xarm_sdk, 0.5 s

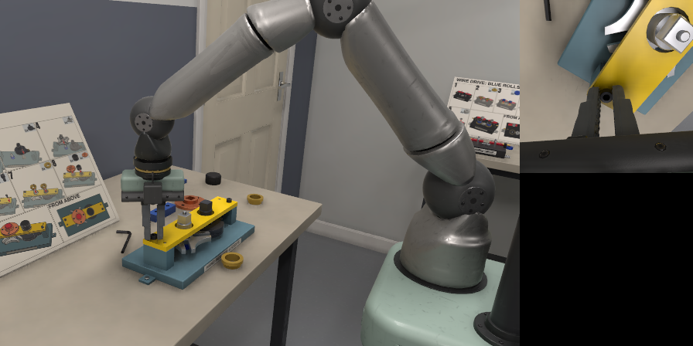R 548 193 947, -1 -1 -100, -80 -60 1, 12. Camera 52 833 1360, 38 -86 -33, -90 -43 8
arm.set_servo_cartesian([547.7, 193.3, 946.6, 179.4, 0.0, -53.3])
arm.set_gripper_position(94)

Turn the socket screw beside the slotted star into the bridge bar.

arm.set_servo_cartesian([547.8, 193.1, 946.7, 179.0, 0.2, -97.9])
arm.set_gripper_position(73)
